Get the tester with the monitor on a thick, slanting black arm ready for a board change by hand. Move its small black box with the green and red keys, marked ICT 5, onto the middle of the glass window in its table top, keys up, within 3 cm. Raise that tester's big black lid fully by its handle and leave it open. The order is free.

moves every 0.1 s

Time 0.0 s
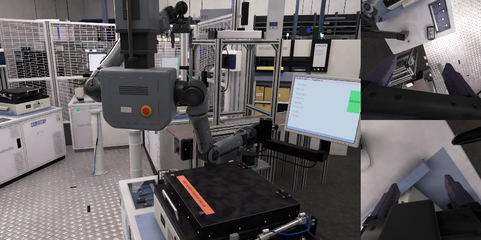C516 R599687658500600500597500476094e533639596 L500510688500600500403500524094e432495649

hold
L500502498498497499500
L501504494495494499500
L502508490493490498500
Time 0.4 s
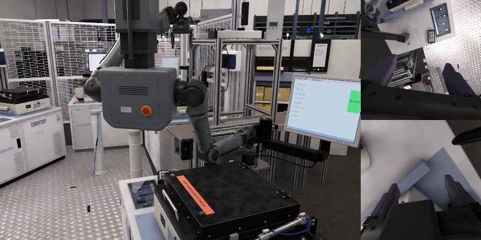C516 R599687658500600500597500476094e533639596 L500511686501600495401502517094e431494649

L503512488491486497500
L502515487491484497500
L502519486491483498500
L501522487491483498500
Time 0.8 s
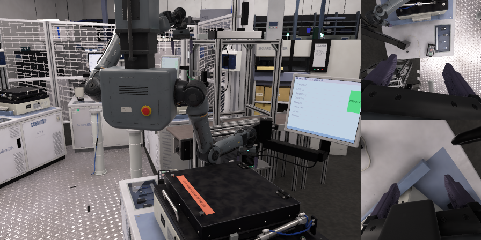C516 R599687658500600500597500476094e533639596 L501519680508598482401506491094e424490649

L501525489492484498500
L501527490493484498500
L501528492493483499500
L500529494494482499500
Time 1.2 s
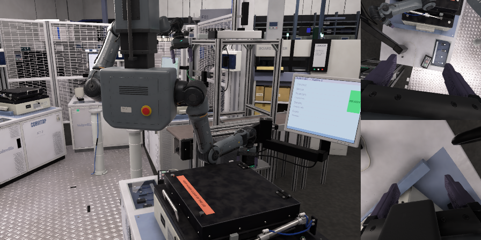C516 R599687658500600500597500476094e533639596 L502532676515596475407506465094e416487648

L499532496494482499500
L498534497494483500500
L499535498495483500500
L499536499495482500500e490498501
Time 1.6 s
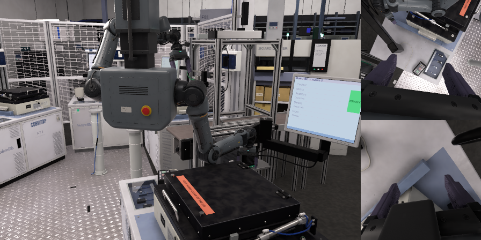C516 R599687658500600500597500476094e533639596 L501547675523593472420502441094e412484646

L497537501495482500500e487501506
L497539502496482500500e488504511
L497541503496482501500e488507516
L496542504497482501500e487511522
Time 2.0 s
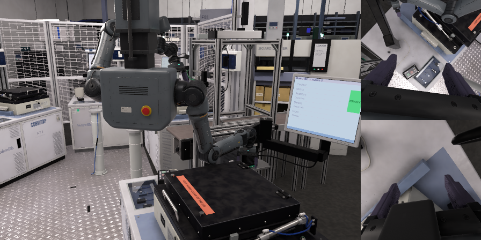C516 R599687658500600500597500476094e533639596 L500565676530591473440496420094e407486651

L496543505497482501500e487515526
L495544506497482501500e490517525
L494545507497481501500
L494545508497481501500
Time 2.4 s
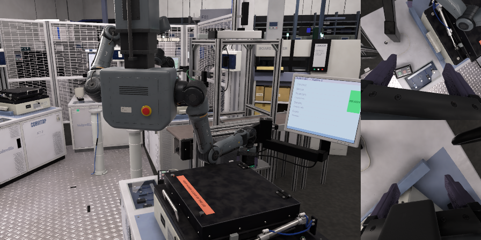C516 R599687658500600500597500476094e533639596 L498585679536591478465491407094e403493662

L494546509497482502500e497522524
L494548509498482502500e498524525
L493548509498481501500e497527525
L493548509498481501500e497530525
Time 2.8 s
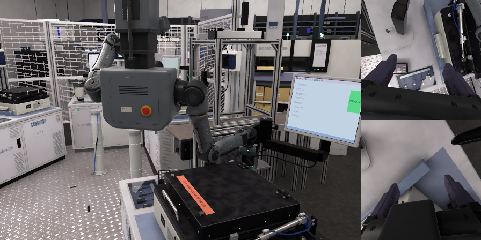C516 R599687658500600500597500476094e533639596 L495607683539591485493486401094e402504673

L492549510498481502500e499532523
L492549511498481502500e498536523
L492550510498481502500e498539522
L491550511499481501500e497542520
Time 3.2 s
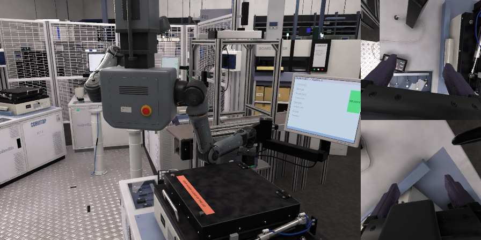C516 R599687658500600500597500476094e533639596 L491629688540592493522483404094e401520683

L490550512499481502500e498541517
L490550511499481502500e502537513
L490550511499482502500e502539511
L490550511499482502500e496551511
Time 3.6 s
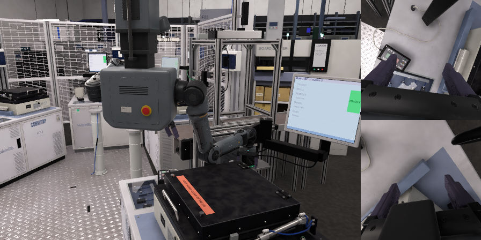C516 R599687658500600500597500476094e533639596 L487652693537593503549483415094e401539690

L489550510499481502500e495552508
L488550510499481503500e501545504
L488549511500481503500e500545501
L488549510500481503500e501546498
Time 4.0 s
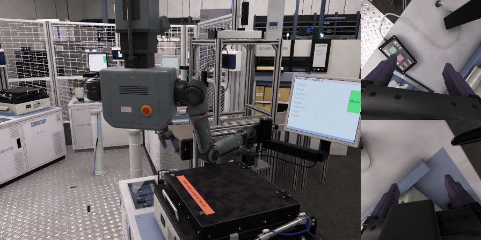C516 R599687658500600500597500476094e533638596 L482675698531594512573484434094e400561692

L486549509500481503500
L487546509500482503500
L488544508500482504500
L489540507501482504500
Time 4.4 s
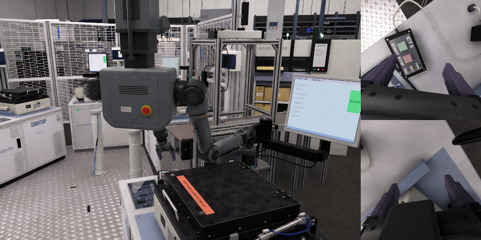C516 R599687658500600500597500476094e533638596 L476695701521596519590489457094e403578689

L489535506501482505500
L490529504501482505500
L491524504502481505500
L493519503502484505500
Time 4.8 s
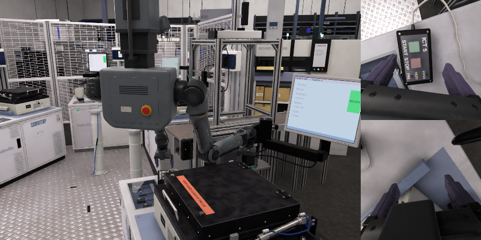C516 R599687658500600500597500476094e533638596 L471708703508597525599496484094e409589684

L495514502501488504500
L496508501501492503500
hold
hold
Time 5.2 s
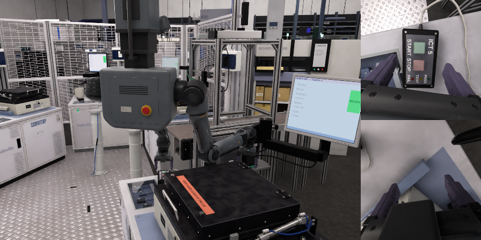C516 R599687658500600500597500476094e533638596 L470711704502597526600500493094e413594682

L500500501500500500500
L500505501500497500500
L500511501500493500500
L500515501499492500500
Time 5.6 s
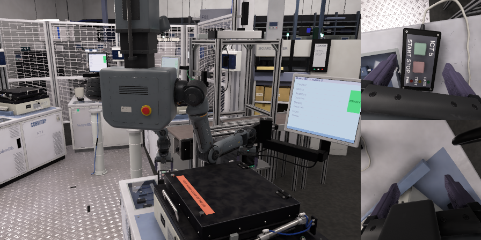C516 R599687658500600500597500476094e533638596 L470714704500597526600500500094e414596680

L500517502500492500500
L499518502500494500500
L500518501500498500500
L500517501
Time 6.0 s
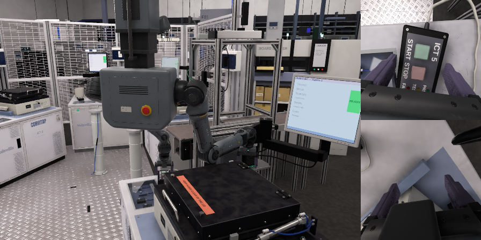C516 R599687658500600500597500476094e533638596 L470722705498597525600500507094e418602675

L500515499
L500512500
L500508500
L500504500
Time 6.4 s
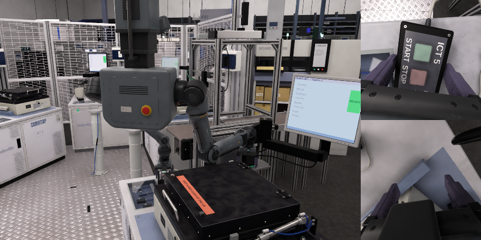C516 R599687658500600500597500476094e533638596 L470727705498597526600500507094e421606672

hold
hold
L500500500500500500460
L500500501500500500460
L500500500500500500460
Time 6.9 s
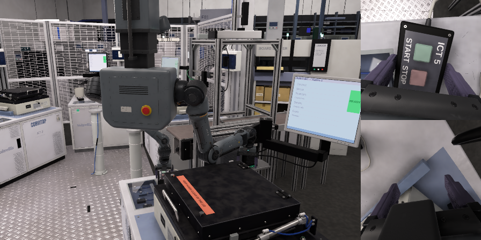C516 R599687658500600500597500476094e533638596 L470727705498597526600500507094e421606672

hold
hold
L500500500500500500490
L500500500500500500490
L500500500500500500490
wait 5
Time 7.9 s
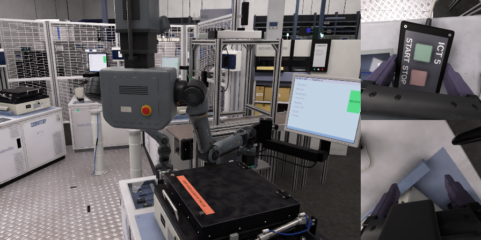C516 R599687658500600500597500476094e533638596 L470727705498597526600500507089e421606672

L500488499e495490510
L497477496e487482518
L488474487500497500500e477482520
L480478473500495500500e471487516
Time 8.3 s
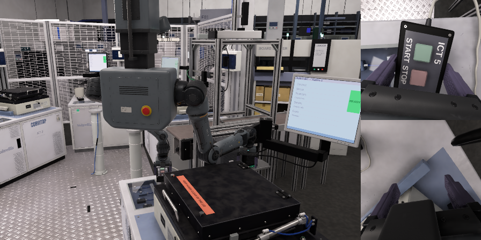C516 R599687658500600500597500477094e533639596 L466718700498597526600500510089e415600678

L475487462500494500500e471495510
L473496459500494500500e474502504
L472500458500494500500e476506500
L471500458499493500500e477507498
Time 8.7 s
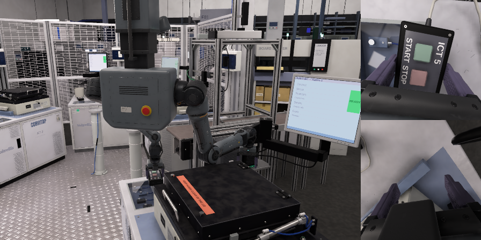C516 R599687658500600500597500476094e533639596 L454716682495597526598500519089e403600681

L471499458499493500500e479508497
L472500459500494500500
L473502460500494500500
L476505464500494500500
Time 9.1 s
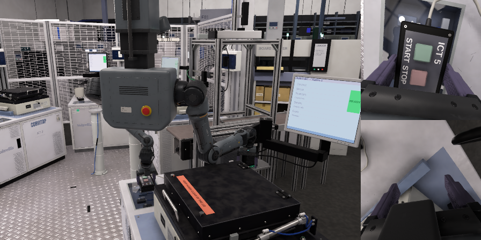C516 R599687658500600500597500476094e533639596 L442717664493597525596499529089e393604679

L484512477500496501500
L493517490
L499511498
hold
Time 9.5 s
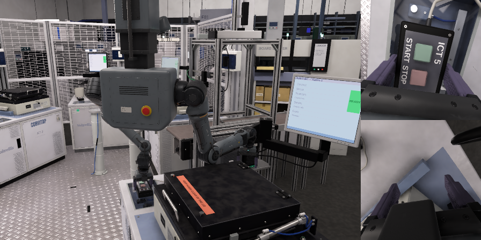C516 R599687658500600500597500476094e533639596 L439722659492597525595500531089e392609675

hold
hold
L502503501
L505506501
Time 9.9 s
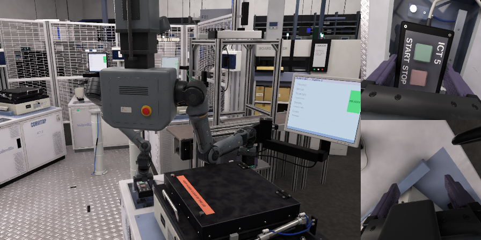C516 R599687658500600500597500476094e533639596 L439724660492597525595500531089e392609675

L505507500
L503507501
L501505501
L500504500500500499514
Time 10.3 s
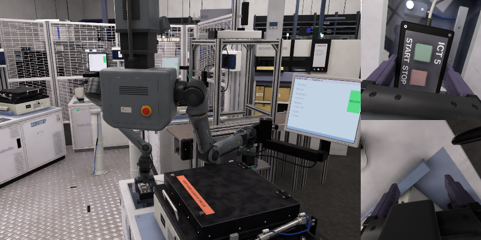C516 R599687658500600500597500476094e533639596 L440726660492597525595500531089e394610674

L500502500
L500500500
hold
hold
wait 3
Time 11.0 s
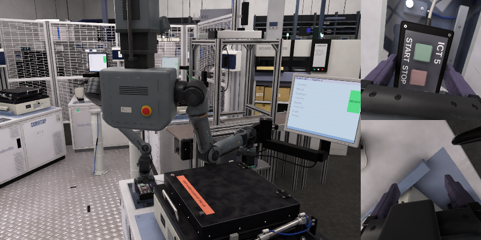C516 R599687658500600500597500476094e533639596 L440727660493597525595499531094e394610674

hold
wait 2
Re505499498
R500499500 L500499500
R500491500 L500489500e500494504
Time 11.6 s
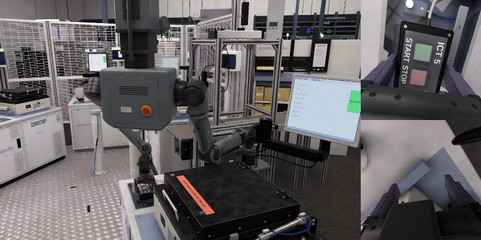C516 R599687658500600500597500477094e534639595 L440726660492597524595500531094e394610674

R500481500 L500476500
R500471500 L500463501
R500465500e512498498 L500456501
R500466500e515497498 L500458501
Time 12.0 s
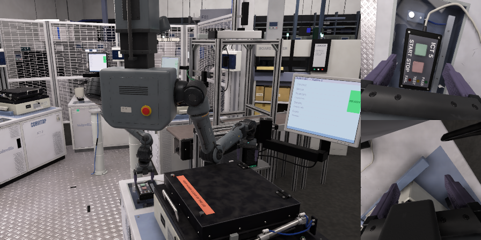C516 R599673658500600500597500476094e537638594 L440709660493597525595499531094e391605678

R501471500e514496498 L500465500
R500483500e509497499 L499480500
L500494500
hold
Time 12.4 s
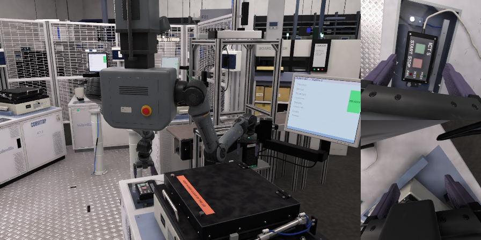C516 R599667658500600500597500477094e541637594 L440702660493597524595499531094e390601680

L500500500500500501500
hold
hold
hold
R500497500e500497500 L500497500e501495501
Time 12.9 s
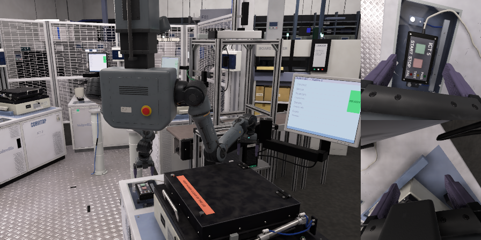C516 R599667658500600500597500476094e541637594 L440702660492597524595500531094e391601680

R500491500e500490500 L500491500e501489501
R500484500e500483500 L500484500e500483500
R500478500e500479500 L500478500e500479500
R500474500e502478500 L500474500e500477501
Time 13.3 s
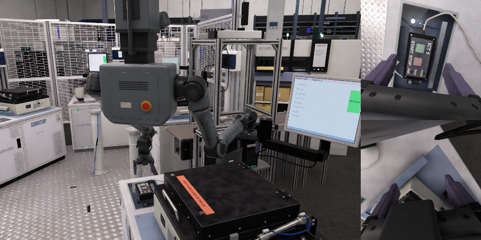C516 R599660658500600500597500477094e541630594 L440695660492597525595500531094e391594680

R500475500e502479500 L500475500e500478501
R500479500e500480500 L500479500e500480500
R500480500e500480501 L500479500e500480500
R500480500e500480501 L500480500e500480500
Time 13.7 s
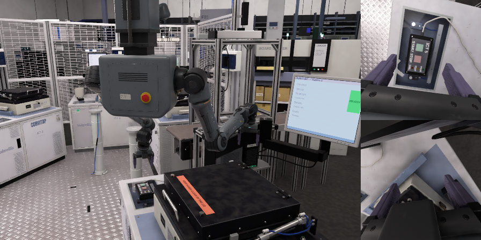C516 R599650658500600500597500477094e542621594 L440684660492597524595500531094e391585681

R500481500e500480500 L500481500e500480500
R500481500e500480500 L500481500e500480500
R500480500e500480500 L500480500e500480500
R500479500e500480500 L500480500e500480500
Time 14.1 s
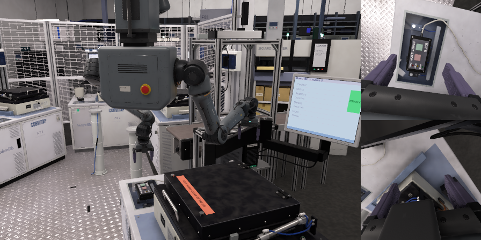C516 R599641658500600500597500477094e542612594 L440675660492597524595500531094e391576681

R500482500e499480500 L500482500e500481500
R500487500e498481500 L500487500e500483499
R500494500e498488500 L500494500e500490499
hold
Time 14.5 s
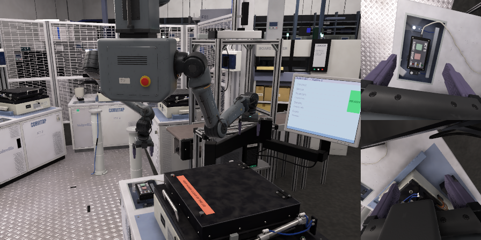C516 R599635658500600500597500476094e541604594 L440670660492597524595500531094e391569680

hold
hold
hold
R500499500
B498500500
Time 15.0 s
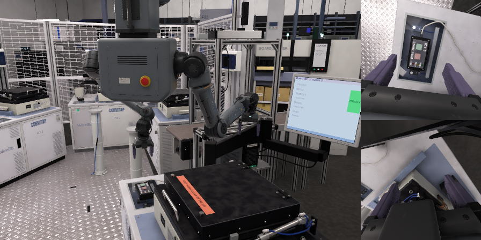C516 R599635658500600500597500476094e541605594 L440670660492597524595500531094e391569680

B493500500
B487500500
B481500500
B474499500
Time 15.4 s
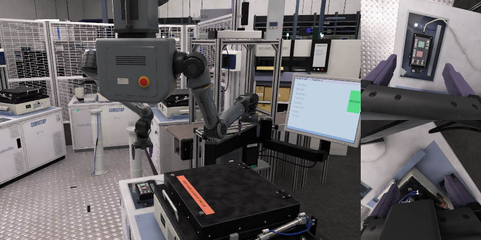C516 R598635653500600500597500476094e540605589 L439670655492597525595500531094e390569675

B468499500
L500500498 B463500500
B459500500
B454499500
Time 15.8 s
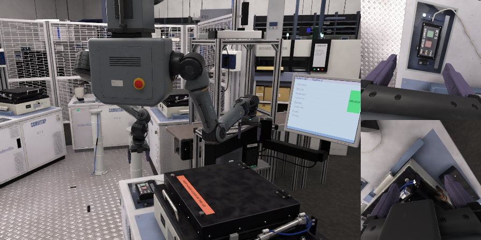C516 R594635637500600500597500476094e536605573 L435670639492597524595500531094e386569660

B449499500
B444499500
B441499500
B438499500
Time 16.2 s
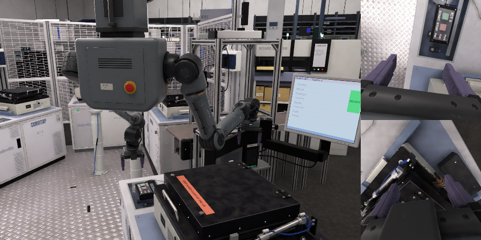C516 R589635613500600500597500476094e531605549 L430670615492597524595500531094e381569636

B435499500
B433499500
B431499500
B429499500
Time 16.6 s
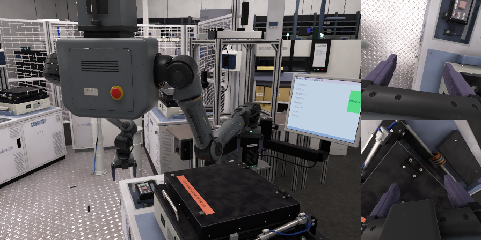C516 R582635584500600500597500476094e525605520 L424670586492597524595500531094e374569606

B429499500
B429499500
B430499500
B431499501
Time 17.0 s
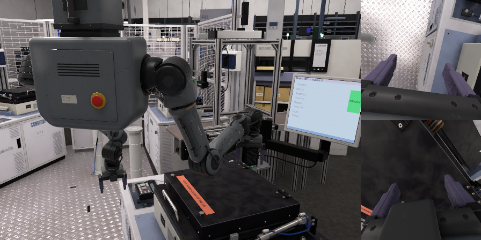C516 R575635552500600500597500476094e517605489 L417670555492597524595500531094e367569575

B432499501
B434499500
B436499500
B439499500
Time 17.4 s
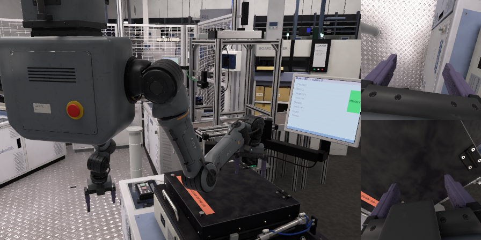C516 R569635523500600500597500477094e511605460 L410670525492597524595500531094e360569546

B443500500
B447500500
B451499500
B455499500
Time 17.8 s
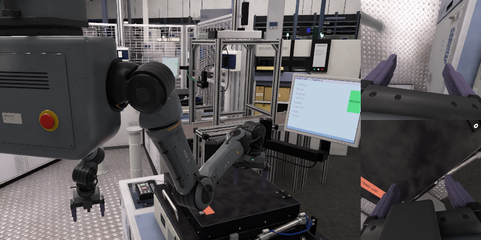C516 R563635500500600500597500477094e505605436 L404670502492597524595500531094e355569522

B461499500
B466500500
B472500500
B478500500
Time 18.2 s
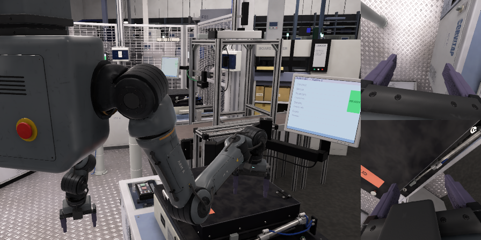C516 R560635484500600500597500477094e502605421 L401670486492597524595500531094e351569507

B484500500
B490500500
B495500500
hold
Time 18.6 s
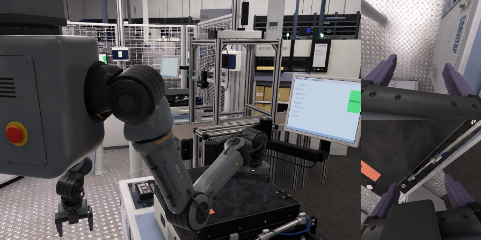C516 R558635480500600500597500477094e501605416 L400670482492597524595500531094e350569502

hold
R488503505502497498500
R475506510503494495460
R464509514504492494460
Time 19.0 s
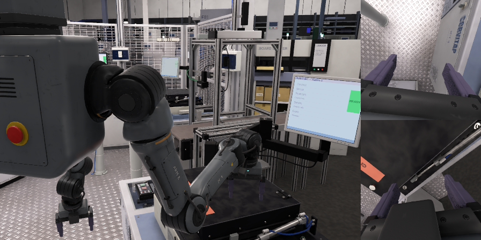C516 R553636482504600502598497481094e497606414 L400670482492597524595500531094e350569502

R460509517505490493460
R457509518506489493500
R456509518506489493460
R456509519506489492460
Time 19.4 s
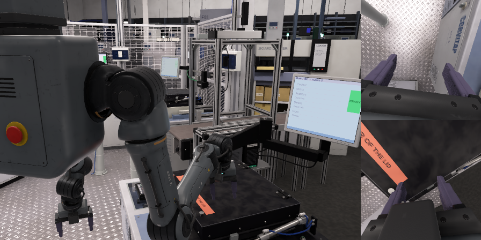C516 R534640490514598512599487496058e489609406 L400670482492597524595500531094e350569502

R456509519506490492500
R456508518506490493500
R456506519506489492500
R455502520506489492500
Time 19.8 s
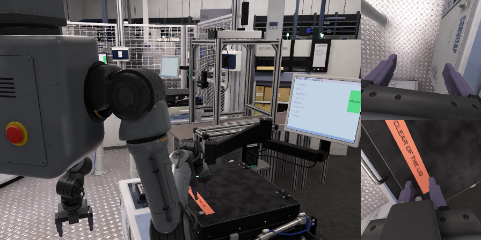C516 R514644499523594524596473511033e493608398 L400670482492597524595500531094e350569502

R455500519506489493500
R455500520506488493500
R456501519506489493500
R461507517506491493500
